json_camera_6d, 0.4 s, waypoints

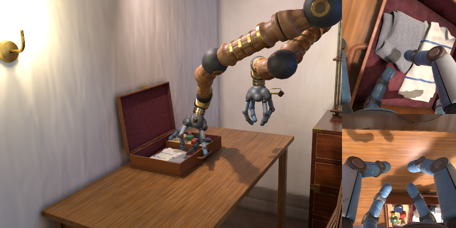R 438 33 1840, 5 97 25, -97 11 -23, 52, tips 0 -36 179, 36 0 179, 0 36 179, -36 0 179. L 81 172 1856, -32 95 -3, -73 -27 -62, 35, tips 0 27 179, 137 0 165, 0 -27 179, -146 0 157. Base. Camera 1484, -5 -97 -25
{"right": {"position": [0.438, 0.033, 1.840], "rotation": [0.252, 0.225, -0.941, -0.966, 0.110, -0.232], "gripper": 0.052, "thumb": [0.000, -0.036, 0.179], "index": [0.036, 0.000, 0.179], "middle": [0.000, 0.036, 0.179], "ring": [-0.036, 0.000, 0.179]}, "left": {"position": [0.081, 0.172, 1.856], "rotation": [0.601, 0.173, -0.780, -0.734, -0.267, -0.624], "gripper": 0.035, "thumb": [0.000, 0.027, 0.179], "index": [0.137, 0.000, 0.165], "middle": [0.000, -0.027, 0.179], "ring": [-0.146, 0.000, 0.157]}, "base": [0.000, 0.000, 0.000]}

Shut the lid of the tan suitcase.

{"right": {"position": [0.438, 0.033, 1.840], "rotation": [0.251, 0.228, -0.941, -0.967, 0.110, -0.231], "gripper": 0.052, "thumb": [0.000, -0.036, 0.179], "index": [0.036, 0.000, 0.179], "middle": [0.000, 0.036, 0.179], "ring": [-0.036, 0.000, 0.179]}, "left": {"position": [0.073, 0.120, 1.809], "rotation": [0.657, 0.158, -0.737, -0.738, -0.067, -0.672], "gripper": 0.035, "thumb": [0.000, 0.028, 0.179], "index": [0.142, 0.000, 0.160], "middle": [0.000, -0.028, 0.179], "ring": [-0.146, 0.000, 0.157]}, "base": [0.000, 0.000, 0.000]}
